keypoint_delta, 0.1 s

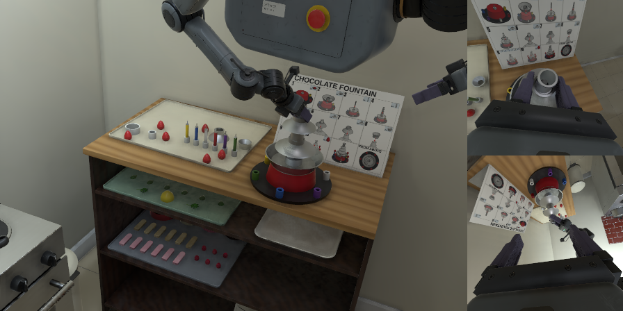R 542 432 1178, -58 64 50, -65 0 -76, 94. L 259 607 1384, 56 65 52, 68 0 -74, 44. Base. Camera 861, 4 49 87, 100 -7 0

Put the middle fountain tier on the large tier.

R500500500 L500505500493499507506499493 B500500500
